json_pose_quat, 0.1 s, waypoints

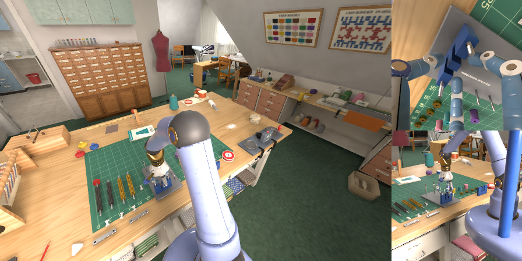R 490 21 83, 0 0 -100, 100 7 0, 37, tips 0 -27 146, 23 13 146, -22 13 146. Camera 15 105 749, 68 -42 -60, -52 -85 0
{"arm": {"position": [0.490, 0.021, 0.083], "rotation": [0.001, -0.683, -0.731, 0.003], "gripper": 0.037, "thumb": [0.000, -0.027, 0.146], "index": [0.023, 0.013, 0.146], "middle": [-0.022, 0.013, 0.146]}}

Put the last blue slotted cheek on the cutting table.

{"arm": {"position": [0.490, 0.021, 0.078], "rotation": [0.000, -0.683, -0.731, 0.002], "gripper": 0.030, "index": [0.021, 0.012, 0.145], "middle": [-0.021, 0.012, 0.145]}}
